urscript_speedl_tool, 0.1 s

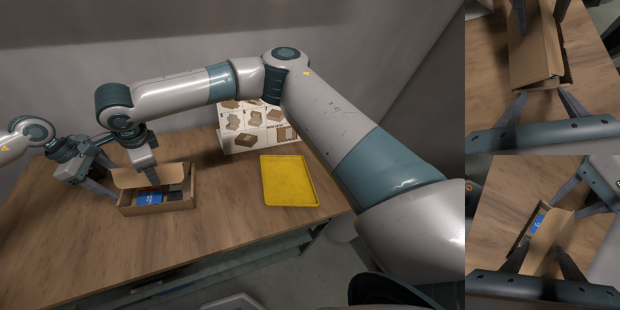R -247 442 356, -13 97 19, -51 -23 83, 70. L -385 519 359, 35 94 5, 14 0 -99, 80. Base. Head -14 46. Camera 1461, 0 72 69, 100 0 0

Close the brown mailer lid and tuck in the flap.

speedl(in_tool([0.008, -0.052, 0.081, -0.24, -0.11, 0.02]), a=5) # right
rq_move(113) # right
speedl(in_tool([0.000, 0.000, 0.000, 0.00, 0.00, 0.00]), a=5) # left
rq_move(96) # left
set_base([0.000, 0.000, 0.00])
set_head([0.00, 0.00])
